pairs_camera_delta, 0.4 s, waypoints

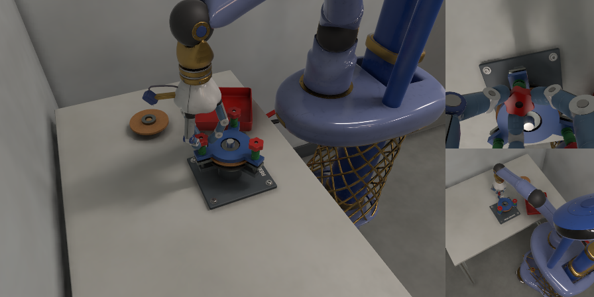R -47 -24 757, 1 73 69, 34 -65 68, 25, tips 0 -21 145, 16 12 146, -21 7 146. Camera 647, -1 -73 -69

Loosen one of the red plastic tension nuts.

position x=+1 y=+0 z=+0 rotation rx=-0.6 ry=-37.0 rz=-35.2 grip=-17 thumb thumb_x=+0 thumb_y=+14 thumb_z=-6 index index_x=-14 index_y=-18 index_z=-10 middle middle_x=+25 middle_y=-2 middle_z=-11
